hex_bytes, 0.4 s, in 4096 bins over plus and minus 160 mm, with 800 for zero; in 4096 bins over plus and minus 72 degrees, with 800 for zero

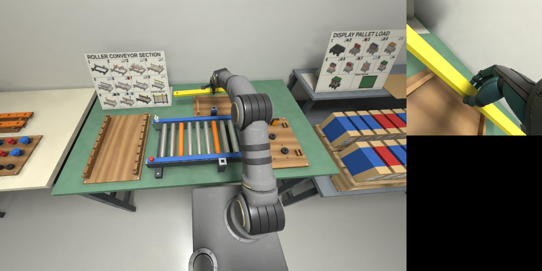R 56 546 690, -1 99 15, -7 -15 99, 26, tips 12 20 106, 20 59 105, 3 59 104. Base. Camera 1465, 0 82 57, 100 0 0

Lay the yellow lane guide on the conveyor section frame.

A5640462A82280C815DC3800800800800800800800800800800800800
